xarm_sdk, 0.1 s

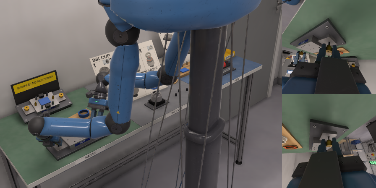R 415 121 54, -19 55 -81, -94 -34 0, 23. L 445 330 55, 33 -48 -82, 83 56 0, 23. Base. Camera -652 948 968, 58 -64 -50, -76 -65 -5
right.set_servo_cartesian([414.7, 121.1, 53.5, -179.8, 35.5, -70.2])
right.set_gripper_position(209)
left.set_servo_cartesian([445.4, 330.0, 55.3, 179.8, 35.3, 124.2])
left.set_gripper_position(209)
base.move(0.0, 0.0, 0.0)

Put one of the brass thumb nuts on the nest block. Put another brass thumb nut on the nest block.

right.set_servo_cartesian([414.2, 120.2, 48.6, -179.8, 35.4, -70.2])
right.set_gripper_position(8)
left.set_servo_cartesian([445.5, 330.1, 50.8, 179.8, 35.3, 124.3])
left.set_gripper_position(3)
base.move(0.0, -0.1, 0.0)
